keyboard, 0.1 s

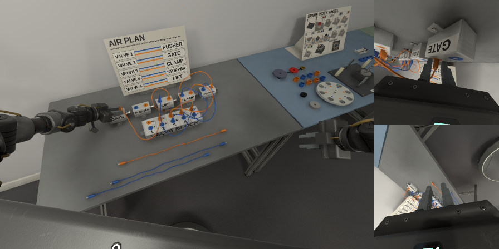R 399 501 296, -22 87 45, -7 45 -89, 22. L -363 682 593, 52 56 64, -77 0 63, 22. Base. Camera 749, 0 81 59, 100 0 0

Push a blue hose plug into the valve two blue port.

L> a4 r4 s5 k1 z4
